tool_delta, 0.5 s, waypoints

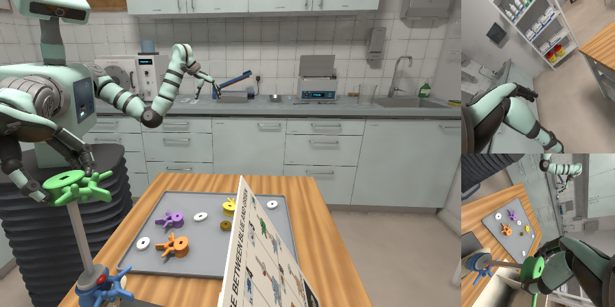R -209 155 290, 48 86 -16, 32 0 95, 43, tips 12 11 104, 18 66 105, 3 66 105. L -101 196 1157, 0 100 0, -98 0 -19, 81, tips 13 10 103, 18 -89 104, 3 -90 105. Base. Camera 1305, 0 37 93, 100 1 0

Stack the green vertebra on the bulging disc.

R506499509500500500485t502513498i499491499m500495499 L500500500 B500500500
